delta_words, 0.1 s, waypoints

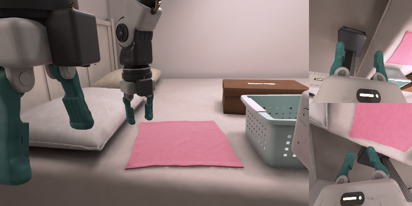R -42 171 450, 0 100 0, 87 0 50, 31. L -90 74 153, 0 100 0, 19 0 98, 72. Camera 312, -1 29 96, 100 4 0

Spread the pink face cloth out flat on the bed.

R left 14 down 26 away 7 cw 10 tipleft 1 open 1 L right 0
